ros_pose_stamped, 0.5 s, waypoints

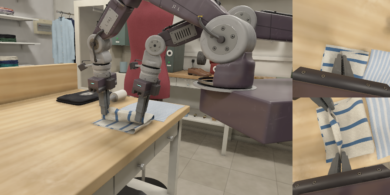R 340 318 903, 13 15 -98, 69 -72 -2, 6. L 449 426 903, 14 -8 -99, 69 -71 16, 4. Camera -385 535 1154, 93 -31 -22, -31 -95 4
right_pose: {position: {x: 0.3401, y: 0.3181, z: 0.9034}, orientation: {x: -0.923, y: -0.372, z: -0.088, w: 0.044}}
right_gripper: {position: 0.0061}
left_pose: {position: {x: 0.4492, y: 0.4262, z: 0.9031}, orientation: {x: 0.923, y: 0.376, z: 0.050, w: 0.065}}
left_gripper: {position: 0.0039}

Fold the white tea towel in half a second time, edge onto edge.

right_pose: {position: {x: 0.3191, y: 0.3398, z: 0.9000}, orientation: {x: -0.922, y: -0.370, z: -0.100, w: 0.060}}
right_gripper: {position: 0.0341}
left_pose: {position: {x: 0.4273, y: 0.4491, z: 0.9000}, orientation: {x: 0.923, y: 0.376, z: 0.049, w: 0.065}}
left_gripper: {position: 0.0339}
